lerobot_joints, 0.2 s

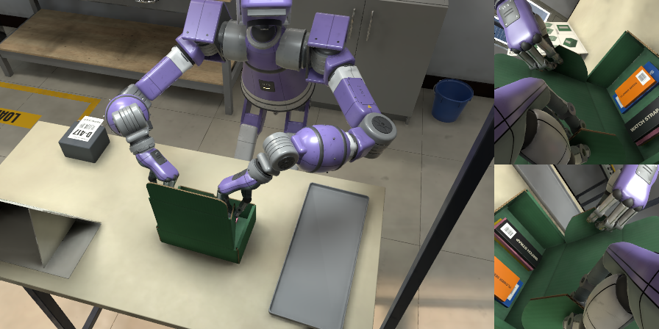R joints 85 37 -33 97 72 -81 -50, 594 -147 988, 42 -7 -91, 15 99 -1, 0, tips 15 34 124, 21 46 124, 3 46 125, -13 47 122. L joints 105 37 -66 94 83 -63 -40, 594 51 989, 40 3 -92, -8 100 0, 0, tips 18 -40 122, 24 -53 124, 4 -52 124, -12 -52 122. Torso joints 390. Base. Camera 1225 287 1916, -64 -20 -74, -28 96 -2
{"right_j1.pos": 84.6, "right_j2.pos": 37.3, "right_j3.pos": -33.4, "right_j4.pos": 97.2, "right_j5.pos": 72.0, "right_j6.pos": -81.2, "right_j7.pos": -50.2, "right_grip.pos": 0, "right_thumb_x.pos": 14.6, "right_thumb_y.pos": 34.4, "right_thumb_z.pos": 123.6, "right_index_x.pos": 20.7, "right_index_y.pos": 46.2, "right_index_z.pos": 124.0, "right_middle_x.pos": 3.5, "right_middle_y.pos": 46.5, "right_middle_z.pos": 124.8, "right_ring_x.pos": -12.5, "right_ring_y.pos": 47.4, "right_ring_z.pos": 121.9, "left_j1.pos": 105.4, "left_j2.pos": 36.9, "left_j3.pos": -66.2, "left_j4.pos": 94.3, "left_j5.pos": 82.7, "left_j6.pos": -62.8, "left_j7.pos": -40.1, "left_grip.pos": 0, "left_thumb_x.pos": 17.8, "left_thumb_y.pos": -40.3, "left_thumb_z.pos": 121.6, "left_index_x.pos": 24.5, "left_index_y.pos": -52.5, "left_index_z.pos": 123.7, "left_middle_x.pos": 4.2, "left_middle_y.pos": -52.2, "left_middle_z.pos": 123.6, "left_ring_x.pos": -12.2, "left_ring_y.pos": -52.2, "left_ring_z.pos": 122.1, "t1.pos": 390.3, "forward.pos": 0.0, "left.pos": 0.0, "turn_left.pos": 0.0}

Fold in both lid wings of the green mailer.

{"right_j1.pos": 82.1, "right_j2.pos": 38.7, "right_j3.pos": -32.8, "right_j4.pos": 100.8, "right_j5.pos": 70.5, "right_j6.pos": -78.6, "right_j7.pos": -50.1, "right_grip.pos": 0, "right_thumb_x.pos": 20.5, "right_thumb_y.pos": 67.4, "right_thumb_z.pos": 108.4, "right_index_x.pos": 18.6, "right_index_y.pos": 29.1, "right_index_z.pos": 114.8, "right_middle_x.pos": 5.5, "right_middle_y.pos": 35.6, "right_middle_z.pos": 118.4, "right_ring_x.pos": -13.2, "right_ring_y.pos": 49.5, "right_ring_z.pos": 123.0, "left_j1.pos": 104.2, "left_j2.pos": 38.6, "left_j3.pos": -66.5, "left_j4.pos": 98.3, "left_j5.pos": 79.5, "left_j6.pos": -60.6, "left_j7.pos": -38.4, "left_grip.pos": 0, "left_thumb_x.pos": 19.1, "left_thumb_y.pos": -65.0, "left_thumb_z.pos": 110.3, "left_index_x.pos": 19.8, "left_index_y.pos": -36.5, "left_index_z.pos": 116.8, "left_middle_x.pos": 4.2, "left_middle_y.pos": -46.2, "left_middle_z.pos": 121.1, "left_ring_x.pos": -12.2, "left_ring_y.pos": -50.3, "left_ring_z.pos": 121.9, "t1.pos": 390.0, "forward.pos": -0.2, "left.pos": -0.1, "turn_left.pos": 0.0}
